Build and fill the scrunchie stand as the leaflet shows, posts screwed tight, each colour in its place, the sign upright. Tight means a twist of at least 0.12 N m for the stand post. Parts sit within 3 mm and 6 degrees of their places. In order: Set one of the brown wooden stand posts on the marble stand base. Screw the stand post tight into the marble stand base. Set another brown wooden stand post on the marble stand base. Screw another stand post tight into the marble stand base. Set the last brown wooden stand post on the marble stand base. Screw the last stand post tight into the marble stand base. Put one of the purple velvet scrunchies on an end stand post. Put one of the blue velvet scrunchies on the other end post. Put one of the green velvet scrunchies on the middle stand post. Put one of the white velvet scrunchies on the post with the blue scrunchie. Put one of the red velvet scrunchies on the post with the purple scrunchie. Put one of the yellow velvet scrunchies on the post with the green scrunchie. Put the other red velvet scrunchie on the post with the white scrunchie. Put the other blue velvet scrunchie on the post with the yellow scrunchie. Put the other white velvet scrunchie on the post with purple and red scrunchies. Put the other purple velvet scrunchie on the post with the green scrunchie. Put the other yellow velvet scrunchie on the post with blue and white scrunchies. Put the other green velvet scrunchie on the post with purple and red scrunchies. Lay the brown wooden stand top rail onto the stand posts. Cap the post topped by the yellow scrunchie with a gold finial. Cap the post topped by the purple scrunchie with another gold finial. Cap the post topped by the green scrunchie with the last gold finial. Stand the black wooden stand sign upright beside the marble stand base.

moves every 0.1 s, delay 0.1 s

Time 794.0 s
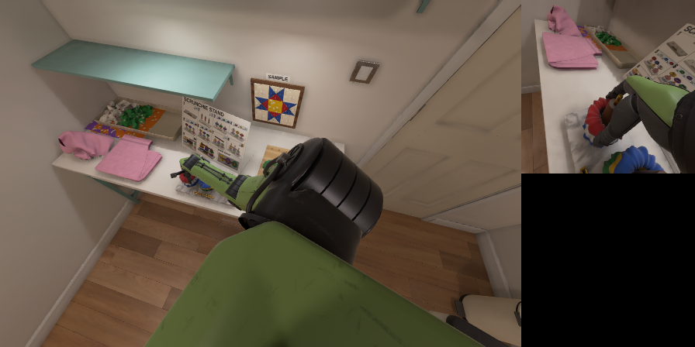C560 R406691357476596488453499588082t515499625i524596627m507597626r490540562e487622302 E442560

Rr500500497
R500500500t501505500
R500499500i499500499r500501497
R500497500
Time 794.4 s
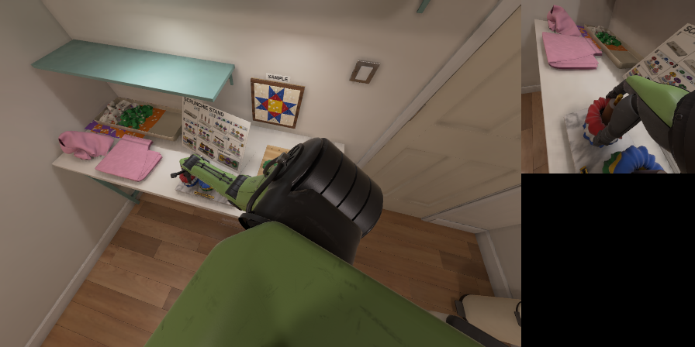C560 R406691357476596488453499588082t515500626i524596627m507597626r490540558e487622301 E442560

R501497501
R502498501500501500500t500506501i500499499m500499500r500501499
R501500500
R500502500500500500500
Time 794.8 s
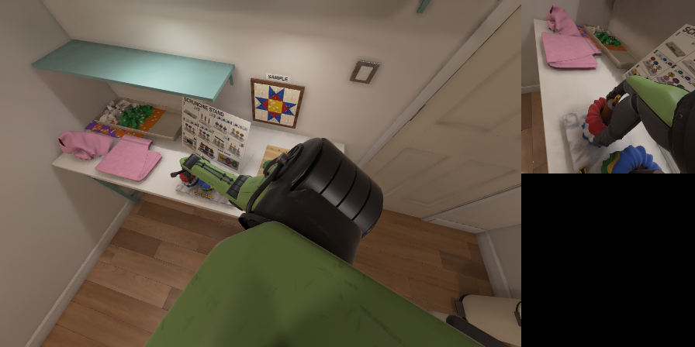C560 R407690357476596488453500588081t515500625i523596627m507596626r490541557e488622301 E442560

Ri501500499r500502499
hold
hold
Rt500505501
